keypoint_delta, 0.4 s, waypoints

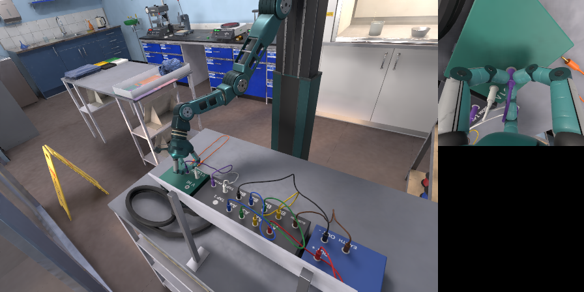R -209 615 667, 3 100 -4, 47 2 88, 7, tips 0 -12 136, 11 6 136, -10 6 136. Base. Camera 1503, -7 60 79, 99 12 0

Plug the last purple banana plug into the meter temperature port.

R501500500491500484508501516t500491501i508504500m491505500 B500500500
